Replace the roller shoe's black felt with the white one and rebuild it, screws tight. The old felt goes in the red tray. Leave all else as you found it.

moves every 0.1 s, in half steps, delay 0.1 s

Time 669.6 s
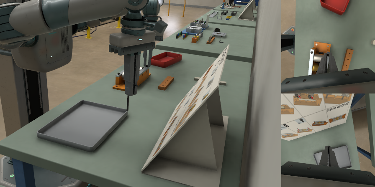C524 R496581435500600500430500429005e414535442 L512602571500600499599500515009e514528657

L499496504502362500500e487466492
L500496502502360500500
L500496502502360500500
L500496502500360498500
L500496502500360498500e483462491
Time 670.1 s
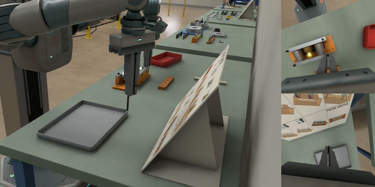C524 R496581435500600500430500429005e414535442 L512602571499600500532500595009e511521656

L499496504500360498500
L499496504500362500500
L499496504500362500500e480460485
L500496502500366500500
L500496502500404500500
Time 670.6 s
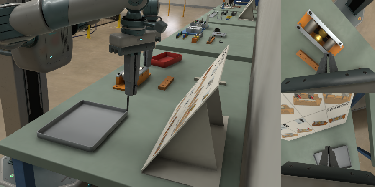C524 R496581435500600500430500429005e414535442 L512602571500600499431500572009e506511654

L500496502502456500510
L500496502500526500507
L499498504500582500500
L499500504500618500500
L497500504500630500500e521540505
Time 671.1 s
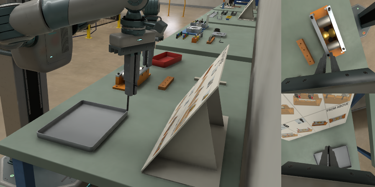C524 R496581435500600500430500429005e414535442 L512601571500600500431500572016e507513655

L498500502500632500500
L498500502500630498500
L498500502500630498500
L500498502500630500500e515536504
L500498502500632500500
